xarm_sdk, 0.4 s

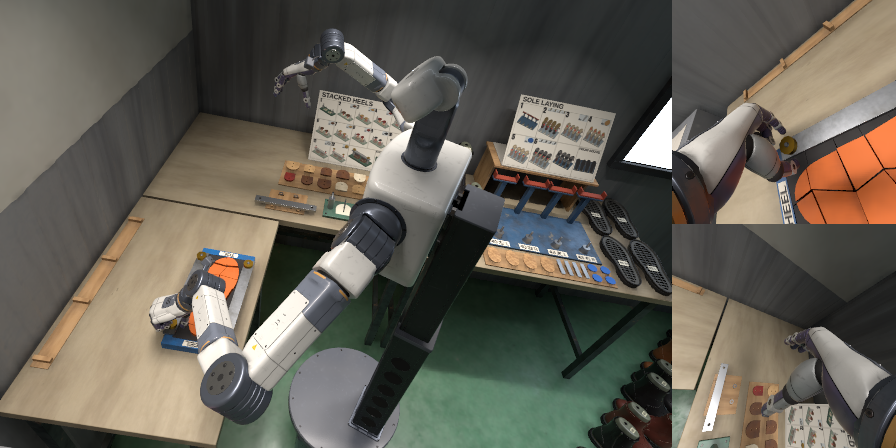R 538 -317 432, 0 0 -100, 100 0 0, 96, tips 15 -12 123, 21 106 124, 4 106 125, -13 107 122, -28 104 102. L 487 349 50, 0 1 -100, -91 -42 0, 29, tips 16 -17 124, 15 -77 125, 6 -44 71, -10 -41 61, -21 -39 56. Camera -39 786 1066, 22 -70 -68, -89 -43 16
right.set_servo_cartesian([538.0, -317.1, 432.0, -180.0, 0.0, 90.0])
right.set_gripper_position(850)
right.move_thumb(15.0, -12.0, 123.1)
right.move_index(21.1, 105.6, 124.2)
right.move_middle(4.0, 106.2, 125.3)
right.move_ring(-12.5, 106.7, 121.6)
right.move_little(-28.1, 104.4, 102.2)
left.set_servo_cartesian([486.5, 349.4, 49.9, -179.8, 0.2, -65.0])
left.set_gripper_position(258)
left.move_thumb(15.6, -16.6, 124.0)
left.move_index(15.3, -77.3, 125.1)
left.move_middle(6.2, -44.2, 70.6)
left.move_ring(-9.6, -41.4, 61.5)
left.move_little(-21.1, -38.8, 56.2)

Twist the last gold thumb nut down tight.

right.set_servo_cartesian([538.1, -316.9, 432.0, -180.0, 0.0, 90.0])
left.set_servo_cartesian([486.7, 349.6, 51.9, -179.8, 0.2, -65.0])
left.set_gripper_position(249)
left.move_thumb(15.4, -16.8, 124.0)
left.move_index(15.1, -77.2, 124.9)
left.move_middle(6.1, -43.2, 73.7)
left.move_ring(-9.6, -41.0, 64.1)
left.move_little(-21.1, -38.8, 58.2)
